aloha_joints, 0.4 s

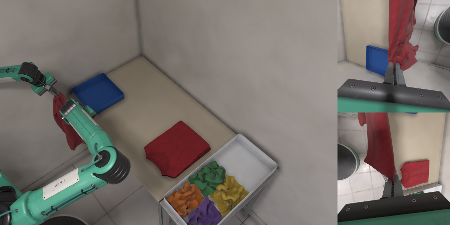R joints 118 33 -111 117 -91 69 -4, 555 -90 458, 34 6 -94, 94 -7 33, 3. L joints 78 49 -64 117 75 -96 -40, 577 216 457, 34 -7 -94, -92 20 -34, 4. Torso joints 842. Base. Camera 174 -852 1543, 48 38 -79, 62 -79 0
[1.367, 0.861, -1.114, 2.041, 1.301, -1.680, -0.698, 0.03, 2.059, 0.573, -1.929, 2.034, -1.585, 1.202, -0.063, 0.02, 0.842, 0.000, 0.000, 0.000]

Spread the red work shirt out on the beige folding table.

[1.362, 0.861, -1.107, 2.044, 1.297, -1.684, -0.698, 0.00, 2.057, 0.576, -1.927, 2.037, -1.588, 1.203, -0.060, 0.00, 0.802, 0.000, 0.000, 0.000]
